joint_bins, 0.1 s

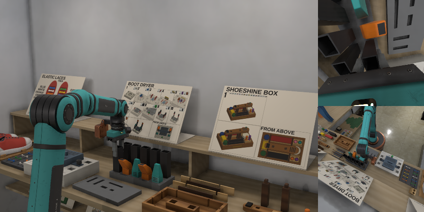R joints 1 9 95 0 76 -71, 744 -8 904, 0 0 -100, -94 34 1, 33. Camera -790 -626 1461, 95 25 -19, 26 -97 0

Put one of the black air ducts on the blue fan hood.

128 128 127 128 129 128 0
